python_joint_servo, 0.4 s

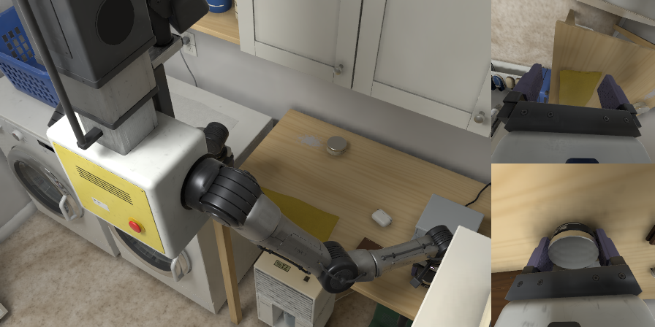R joints 18 29 27 54 15 -85 -37, 416 -630 20, -1 0 -100, 0 100 0, 69. L joints 32 24 -68 118 40 -105 -10, 336 54 143, 0 0 -100, 100 7 0, 94. Torso joints 590. Base. Camera -473 -668 1402, 53 40 -75, 55 -83 -6
right.servo_j([0.318, 0.506, 0.472, 0.947, 0.269, -1.486, -0.651])
right.gripper.move(0.069)
left.servo_j([0.562, 0.420, -1.181, 2.058, 0.699, -1.829, -0.180])
left.gripper.move(0.094)
torso.move(0.590)
base.move(0.000, 0.000, 0.000)

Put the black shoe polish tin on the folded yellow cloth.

right.servo_j([0.235, 0.429, 0.498, 1.283, 0.247, -1.705, -0.568])
right.gripper.move(0.059)
left.servo_j([0.562, 0.420, -1.181, 2.057, 0.699, -1.828, -0.181])
